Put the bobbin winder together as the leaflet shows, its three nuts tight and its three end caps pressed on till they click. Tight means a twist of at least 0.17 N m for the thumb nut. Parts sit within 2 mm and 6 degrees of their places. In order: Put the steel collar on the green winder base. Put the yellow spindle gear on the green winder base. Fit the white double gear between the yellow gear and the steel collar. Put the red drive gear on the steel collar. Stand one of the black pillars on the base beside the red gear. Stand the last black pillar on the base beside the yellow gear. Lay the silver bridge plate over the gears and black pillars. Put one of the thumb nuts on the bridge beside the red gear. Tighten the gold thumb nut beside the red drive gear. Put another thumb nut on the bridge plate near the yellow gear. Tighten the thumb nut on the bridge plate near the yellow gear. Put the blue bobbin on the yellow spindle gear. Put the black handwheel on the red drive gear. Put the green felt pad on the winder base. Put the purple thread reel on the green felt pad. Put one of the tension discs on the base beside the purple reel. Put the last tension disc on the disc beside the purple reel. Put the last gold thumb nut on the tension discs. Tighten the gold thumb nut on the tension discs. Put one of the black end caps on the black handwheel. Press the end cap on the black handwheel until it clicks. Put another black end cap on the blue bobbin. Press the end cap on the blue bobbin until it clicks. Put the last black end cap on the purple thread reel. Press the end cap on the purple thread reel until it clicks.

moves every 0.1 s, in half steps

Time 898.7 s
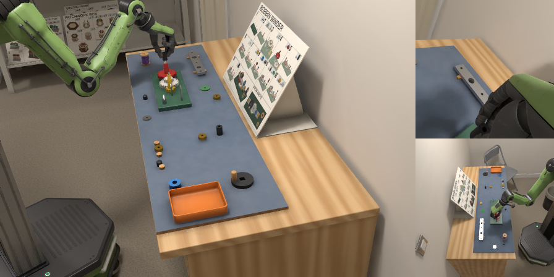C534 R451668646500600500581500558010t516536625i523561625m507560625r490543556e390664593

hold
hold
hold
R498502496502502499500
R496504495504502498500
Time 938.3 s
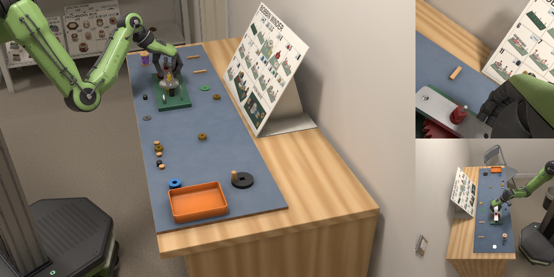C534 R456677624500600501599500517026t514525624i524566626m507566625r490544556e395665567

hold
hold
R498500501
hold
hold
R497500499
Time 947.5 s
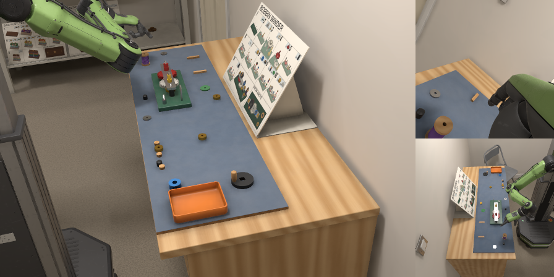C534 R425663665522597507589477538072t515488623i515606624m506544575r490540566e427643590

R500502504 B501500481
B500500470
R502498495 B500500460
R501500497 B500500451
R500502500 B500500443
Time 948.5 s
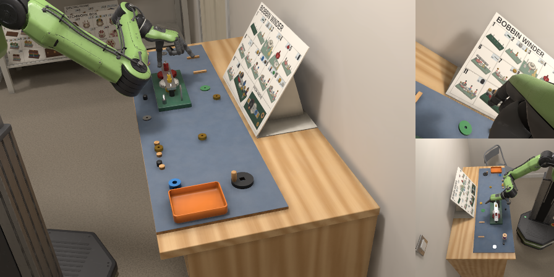C534 R466663616523597497597477499072t515488623i515606624m506544575r490540566e438643550

B500500417
B500500417
B500500418
B500500421
B500500425
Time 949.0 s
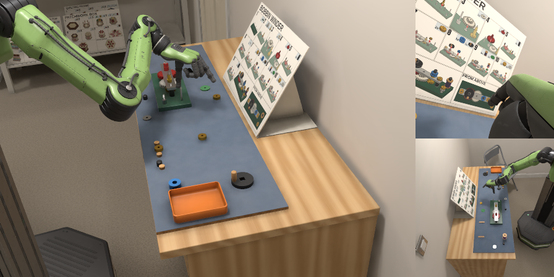C534 R483663572521597491593477470072t515488623i515606624m506544575r490540566e436643517

B500500430
B500500436
B500500444
B500500452
B500500461
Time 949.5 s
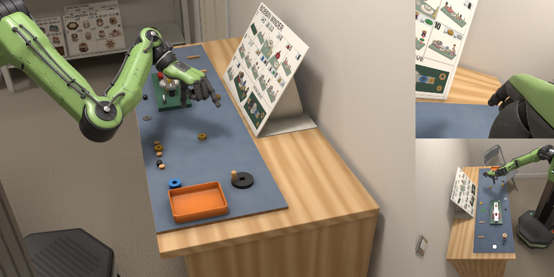C534 R486663539519597487584477452072t515488623i515606624m506544575r490540566e427643493

B500500470
R499500503 B500500481
B500500491
R499498503500498500500
R501498502
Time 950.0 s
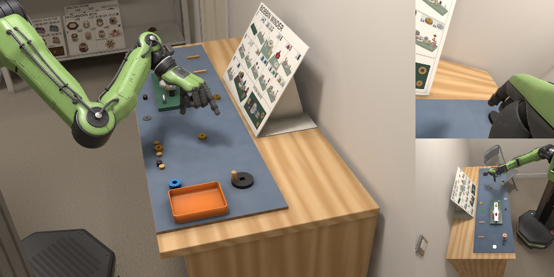C534 R485663531518597486582477448072t515488623i515606624m506544575r490540566e424643487

hold
hold
R501514506504504505500t500502501i500498501
R502532514509510509500t500511502i500490502
R505550524514516516500t500511501i500489501
R505562529516522519500t500513500i500487500
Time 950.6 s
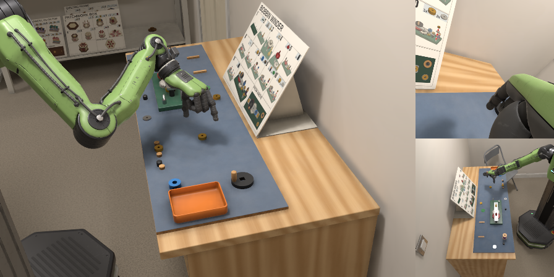C534 R486669534511599490580485442058t515497625i515596626m506544575r490540566e423647493

R504562527517526517500t500510500i500489500
R501554522514524511500t500512500i500487500
R500542513510518507500t500514500i500487500
R500530504506510504500t500512500i500489500
R501516502t500509500i500495500
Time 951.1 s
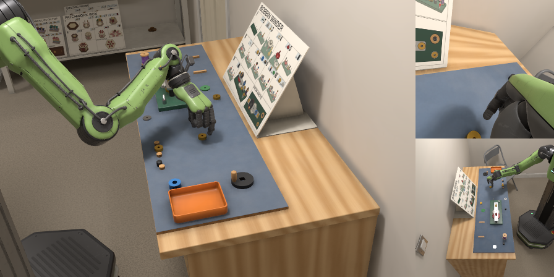C534 R486682539500600500569500427029t515516625i515577625m506544575r490540566e422653503

R500506500500502500500t500502500i500497500
Rt500502500
Ri500496500m500500499
Rt501509498i501490498m500500497r500500498
Rt500503499i500497499m501500500r500500499
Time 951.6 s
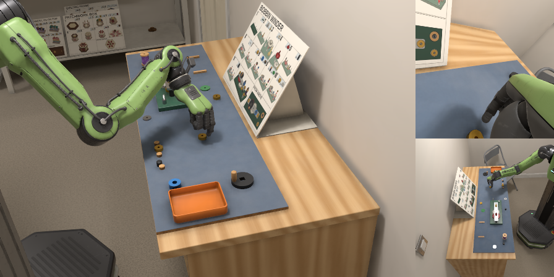C534 R486683539500600500568500427020t516522624i516570625m506544573r490540566e421653503

Rt499499500i499503500m500500501r500500501
Rt499496501r500500501
hold
hold
R500506500500498500500
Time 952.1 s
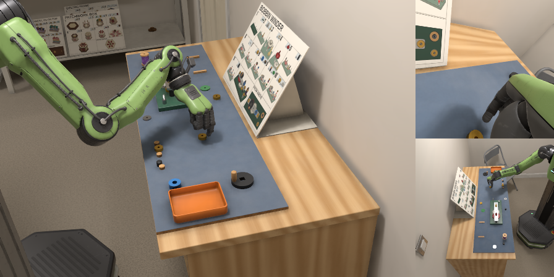C534 R486683539500600500568500427022t515521624i515573625m506544574r490540566e421653503

R500514500500494500500
R500520500500492500500
R499520498500492500500
R498516501500494500500
R498510501500496500500
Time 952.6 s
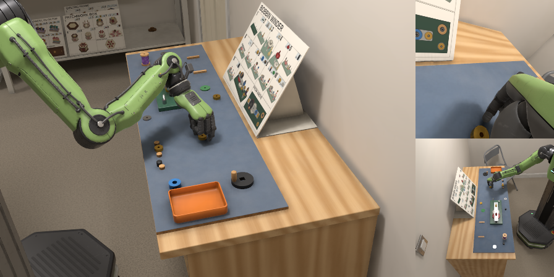C534 R486688539500600500573500431023t515521624i515573625m506544574r490540566e419654501

hold
R500502500
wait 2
Rt500505500i500497500
Rt500506500i500496500
Rt500506500
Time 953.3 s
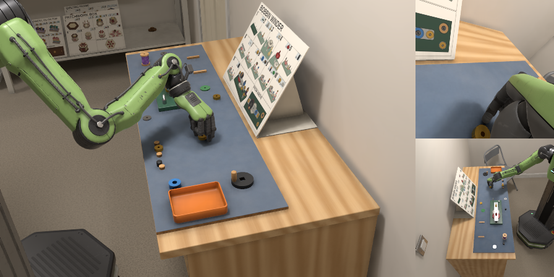C534 R486688539500600500573500432018t515524624i515571625m506544574r490540566e419654501

Rt500505500i500496500
Rt500504500
Rt500504500i500496500
Rt500505500i500496500
Rt500500499i500496500
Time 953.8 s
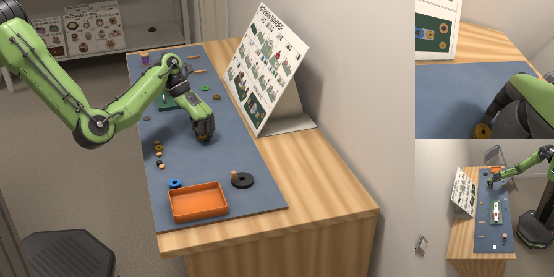C534 R486688539500600500573500432011t515529625i515567625m506544574r490540566e419655501

Rt500503499i500498500
Rt501509497i501493498m500500498r500500498
Rt501514496i502488496m500500497r500500497
Rt501514496i502487496m500500497r500500497
R500498500t501511497i501490497m500500497r500500497
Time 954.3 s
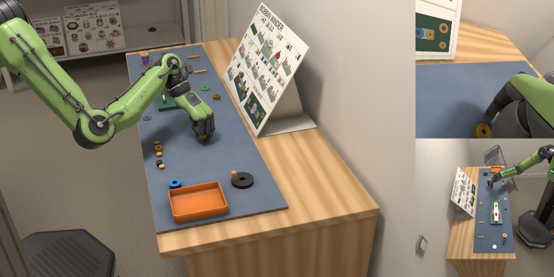C534 R486688539500600500573500432008t515531624i516565625m506544571r490540563e419655501

R500488500500504500500t500507499i500495499m500500497r500500497
R500476500500508500500t500505499i500496499m500500497r500500497
R501462502497504499500m500500497r500500497
R499452503497498497500m500500497r500501498
R496452511497486497500m500501498
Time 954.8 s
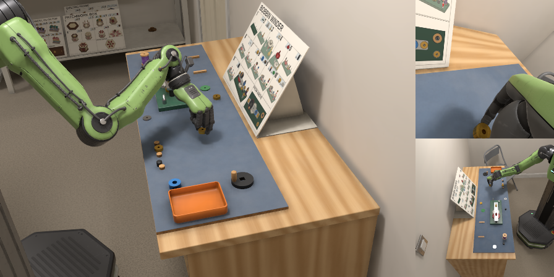C534 R486681539501600499571498430009t515531624i515566625m506544566r490541559e422653502

R492456521497476497500
R492458526497470497500
R491462528497470497500
R488472536500474500500
R486486546503478505500
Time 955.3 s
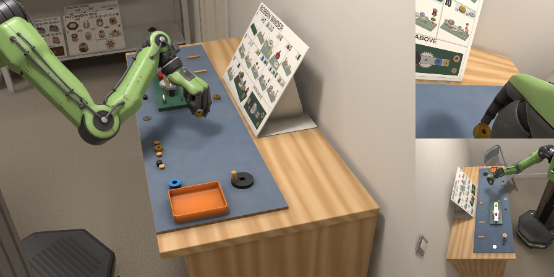C534 R483671546504600497586495449010t515531624i515566625m506545565r490541558e423652503

R485490549505480506500
R486490551504478505500
R485492549503474503500
R484494551502468504500
R484494551501466502500
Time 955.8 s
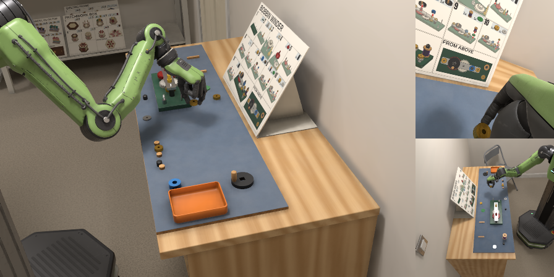C534 R479669559500600500595500470010t515531624i515566625m506545565r490541558e421656511

R484492551500466500500
R482494552500466500500
R482494552502468499500
R484494551502470499500
R484492551500470500500
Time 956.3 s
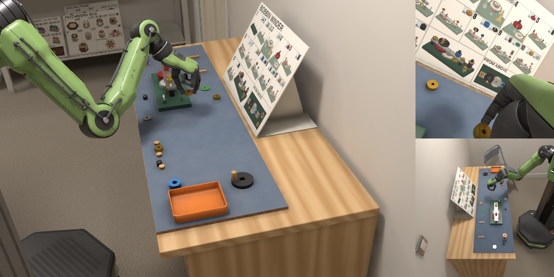C534 R475667572500600500600500499010t515531624i515566625m506545565r490541558e418659519

R482494552500472500500
R482494552501472502500
R484494551500474500500
R484494551502474499500
R484494551502474499500
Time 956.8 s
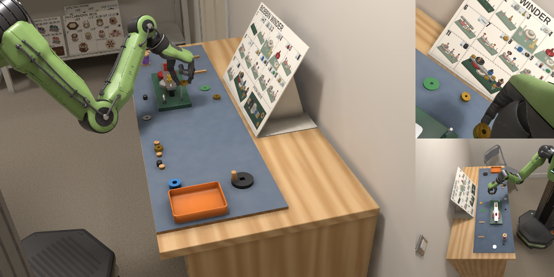C534 R471665585500600500597500524010t515531624i515566625m506545565r490541558e415661530

R482494552500476500500
R482492552501476502500
R484492551500476500500
R483494550500476500500
R483494550502478499500
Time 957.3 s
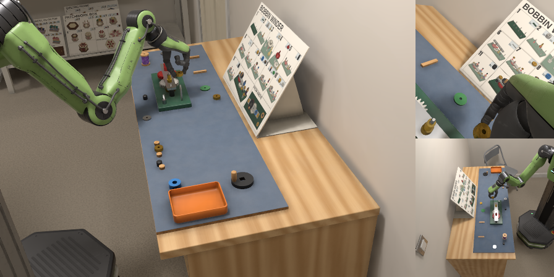C534 R467664599500600499589500545010t515531624i515566625m506545565r490541558e411661542

R482494552502478499500
R482492552500478500500
R484492551500480500500
R484494551501480502500
R481494550500480500500
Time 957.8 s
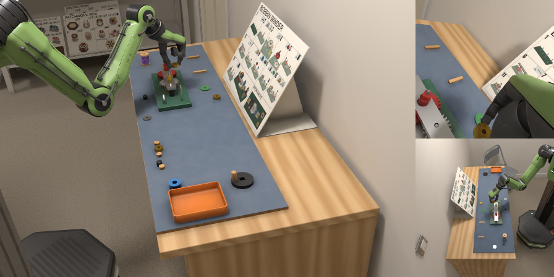C534 R463662612500600500579500562010t515531624i515566625m506545565r490541558e408660553

R481492555500478500500
R475490571502474499500
R471488590502468499500
R467490599500466500500
R467492599500466500500t500506498i501493498r500501499
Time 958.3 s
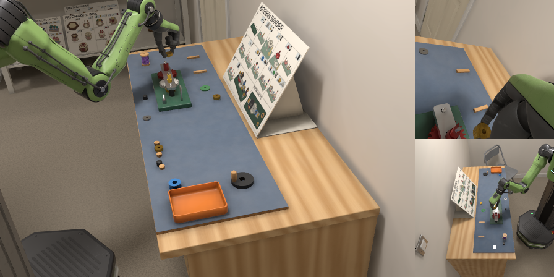C534 R456660632500600500560500580010t515531624i515566625m506545565r490541558e404654568

R471512586500472500500t500508498i501491498m500500499
R476532568502480499500t500509498i501490498m500500498r500501498
R485544538t501511497i502489497
R493544514t501512496i502488496
R498536501t501511497i502489497m500500499
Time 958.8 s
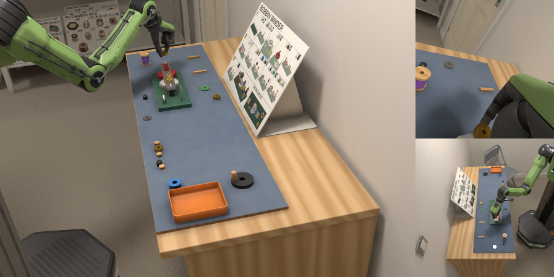C534 R451667647500600500548500588009t515531624i515565625m506545563r490543556e400651575

R500524500t500506499i501494499
R499514498t500505499i501496499
Rm500500501r500500501
R500500500500500500500m500500502
hold
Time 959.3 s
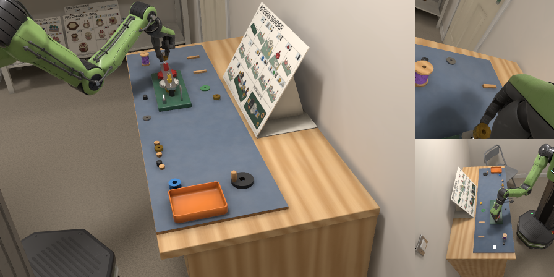C534 R451671646500600500548500588010t515531624i516566625m506545564r490543557e399652573

hold
R497502497499498498500
R496504495498494496500
R497508497
R497510499
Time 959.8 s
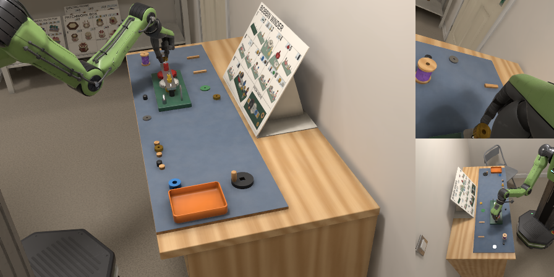C534 R451672646502600499545500589010t515531624i516566625m506545565r490543557e398653573

R500512500
R500512500
R500512500
hold
R500502500
hold
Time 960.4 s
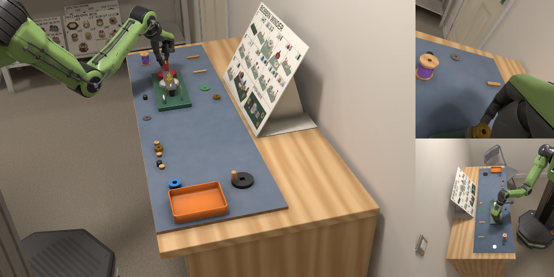C534 R451674646502600499545500589010t515531624i516566625m506545565r490543557e398654572

hold
R501502497
Rt501509498i501491498
Rt500501499i500499499m500500502r500500501
Rt500495500i500505500r500499502
Rt497495500i503504500m500500503r500499503
R500500500t491498500i509501500
Rt486504500i513496500m500500502r500500502
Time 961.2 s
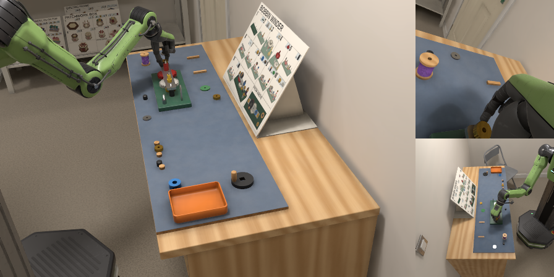C534 R451675646502600499546500589015t511527624i520570625m506545568r490542560e398654572

Rt486507500i512493500m500500502r500500502
Rt493508500i507492500m500500502
Rt501509500i499491499
Rt508510499i495490498m500500501r500500501
Rt509509499i494491498
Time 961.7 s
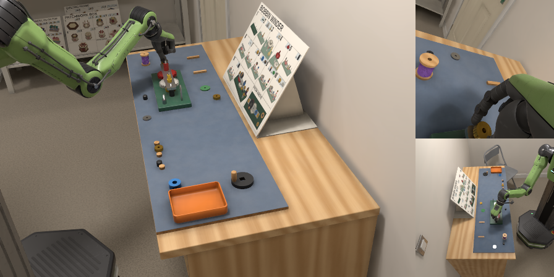C534 R451675646502600499546500589000t501538624i529558624m506545570r490542562e398654572

Rt509505500i496495499m500500501
Ri496495498
Rt509504499i495496498
Rt510505498i494496497
Rt511505498i493495497r500500501
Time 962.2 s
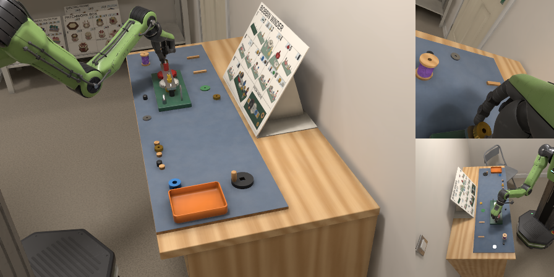C534 R451675646502600499546500589003t505535624i525562625m506545571r490542562e398654572

Rt511506497i494494497
Rt510507498i494493498
Rt509508498m500500501
hold
Rt503497500i498502500
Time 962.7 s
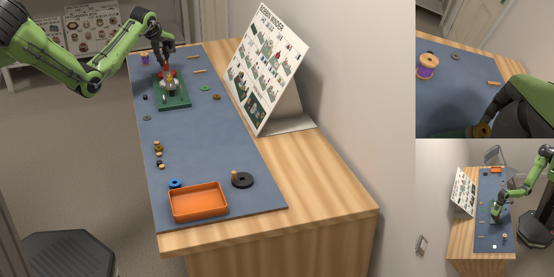C534 R451675646502600499545500589008t515532625i516565625m506544572r490542563e398654572

Rt502494500i498505500
Rt500494500i500505500
Rt493497500i506502500
Rt487502500i513498500
Rt484507500i514493500
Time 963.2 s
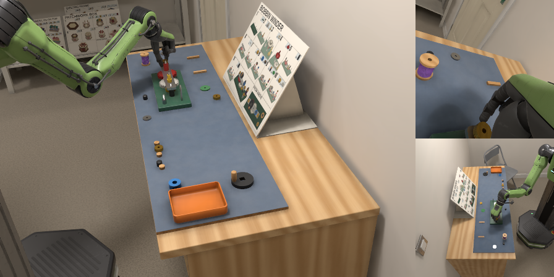C534 R451675646502600499546500589015t509527625i522570625m506545572r490542563e398654572

Rt489509500i510492500
Rt497509499i502492499
Rt505510499i496491498
Rt508510499i494490497
Rt509505500i496494499
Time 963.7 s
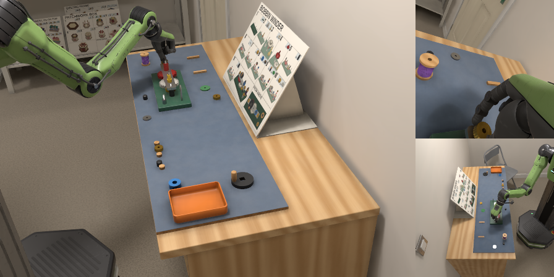C534 R451675646502600499546500589000t502538624i528559625m506545572r490542563e398654572

Rt508504500
Rt509504499i496495498
Rt509504498i494495497
Rt510504498i493495497
Rt511505498i493495497
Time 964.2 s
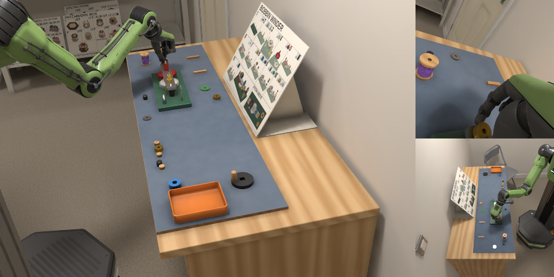C534 R451675646502600499546500589004t506535624i524562625m506545572r490542563e398654572

R500500500t511507498i494493498
Rt510508498i495492498
Rt509509497
Rt504498500i497501500
Rt503495500i499504500
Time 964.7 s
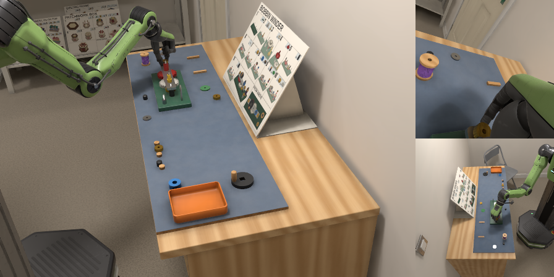C534 R451675646502600499545500589009t515531624i515566625m506545572r490542563e398654572

Rt501495500i499505500
Rt496496500i504503500
Rt489500500i510500500
Rt485505500i515495500
Rt486508500i513492500
